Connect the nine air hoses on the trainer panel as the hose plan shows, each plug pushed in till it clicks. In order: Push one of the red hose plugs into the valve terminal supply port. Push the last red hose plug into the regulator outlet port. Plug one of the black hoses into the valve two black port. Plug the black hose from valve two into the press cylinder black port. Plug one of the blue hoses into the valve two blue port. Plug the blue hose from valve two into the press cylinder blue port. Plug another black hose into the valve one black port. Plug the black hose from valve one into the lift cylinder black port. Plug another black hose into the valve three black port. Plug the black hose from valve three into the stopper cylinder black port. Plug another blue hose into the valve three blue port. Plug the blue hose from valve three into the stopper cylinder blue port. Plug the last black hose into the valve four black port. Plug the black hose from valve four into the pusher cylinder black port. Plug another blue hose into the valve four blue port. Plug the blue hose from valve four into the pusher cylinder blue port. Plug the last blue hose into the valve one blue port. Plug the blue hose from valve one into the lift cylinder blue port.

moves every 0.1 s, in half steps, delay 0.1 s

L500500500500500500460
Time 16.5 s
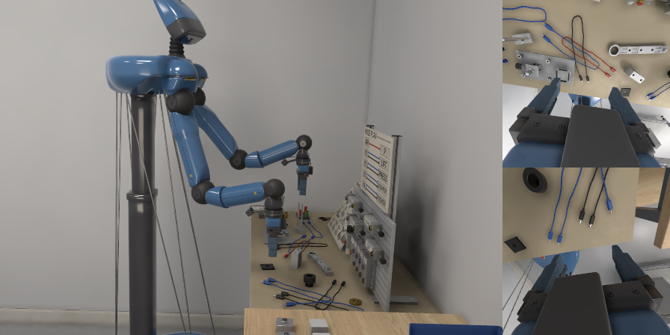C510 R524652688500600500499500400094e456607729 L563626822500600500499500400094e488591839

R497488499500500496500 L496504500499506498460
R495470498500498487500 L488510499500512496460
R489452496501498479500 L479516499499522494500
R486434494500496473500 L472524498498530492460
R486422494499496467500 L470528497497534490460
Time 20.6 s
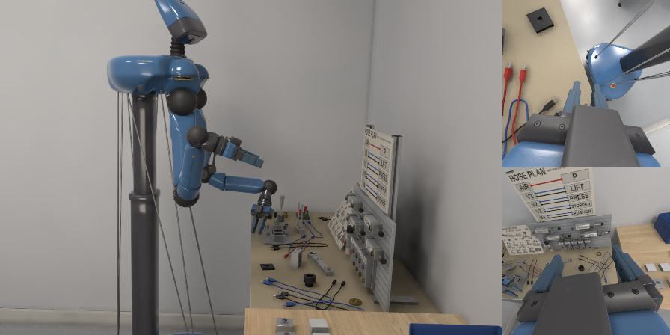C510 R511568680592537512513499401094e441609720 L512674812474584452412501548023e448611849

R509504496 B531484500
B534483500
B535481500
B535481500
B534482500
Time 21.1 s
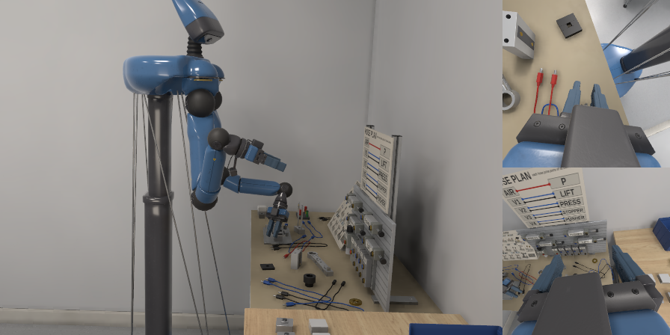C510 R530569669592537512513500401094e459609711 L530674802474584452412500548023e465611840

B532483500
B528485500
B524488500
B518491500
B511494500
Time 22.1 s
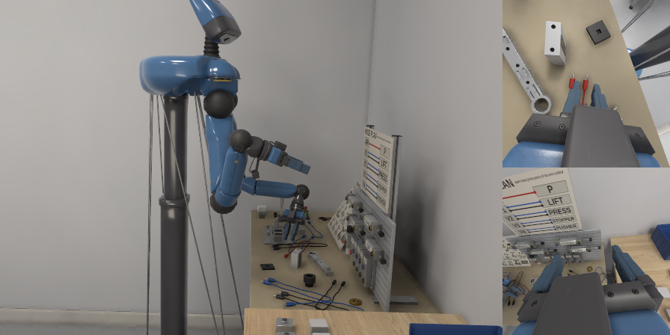C510 R547568660592537512513499401094e478609701 L547674793474584452412500548023e484611830

hold
hold
hold
hold
L495516498
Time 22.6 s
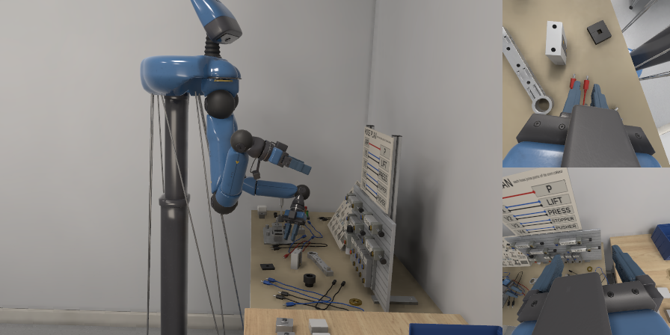C510 R548569660592537512513500401094e478609701 L548674793474584452412500548023e484611830

L493536495
L492552493500498500500
L494558492
L495550494
L496536497
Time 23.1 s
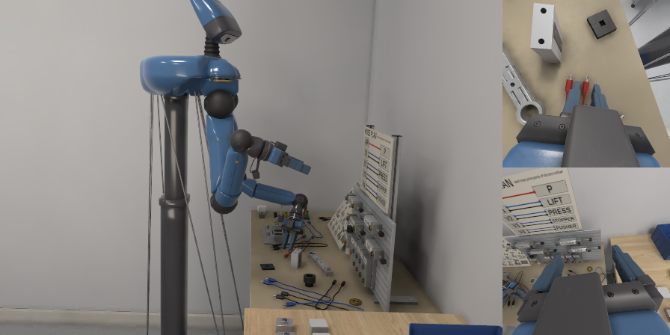C510 R547569660592537512513500401094e478609701 L546686791474584452412500547023e485611829

L498528501
L498522501
L500512500
hold
L500500500
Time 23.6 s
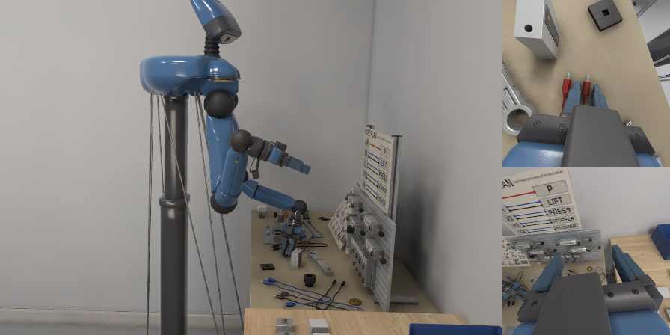C510 R547569660592537512513500401094e478609701 L546692791474584451412500547023e488611829

L498500501500500500476
hold
hold
hold
hold
hold
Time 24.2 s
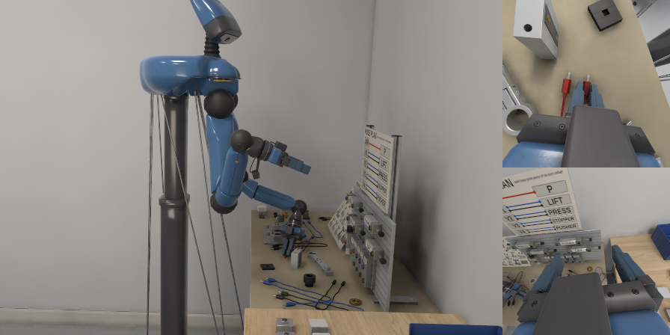C510 R547569660592537512513500401094e478609701 L545692791474584452412500547013e488611829

L502476499
L502448499
L500420500
L498402501
L503392501498494501500
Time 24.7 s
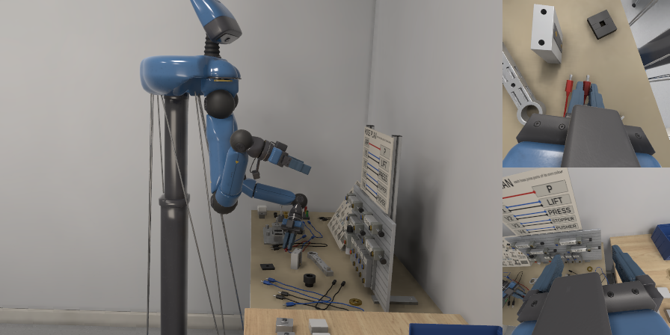C510 R547569660592537512513500401094e478609701 L546679791475584452412501547013e482612830

L508394503495488504500
L514410506494478505500
L522426509491468504500
L525438510488464503500
L527446509488464503500
